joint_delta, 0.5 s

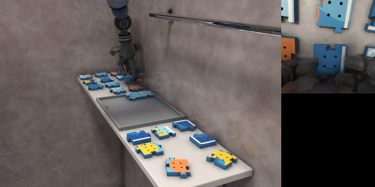R joints 101 6 -109 83 -68 6 75, 843 144 37, 15 6 -99, -6 100 5, 39, tips 0 -33 159, 15 35 162, -15 23 157. Torso joints 579. Base. Camera 393 -1073 403, 36 87 -33, 92 -38 0

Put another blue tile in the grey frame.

R514571507592497493530485t500510496i500486495m500500500 B500500500
